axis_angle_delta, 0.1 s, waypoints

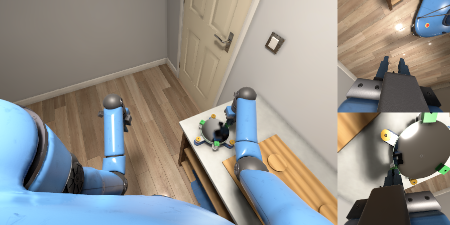R 619 -157 98, 0 0 -100, -35 94 0, 6. L 420 363 98, 4 -2 -100, -99 -10 -4, 30. Base. Camera 98 22 852, 53 17 -83, 31 -95 0

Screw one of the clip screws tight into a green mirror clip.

right position: 0.0 0.0 -0.1; rotation: 0.00 0.01 -1.00 2.1; gripper: 1.6
left position: 0.0 0.1 0.0
base: 0.0 0.0 0.0
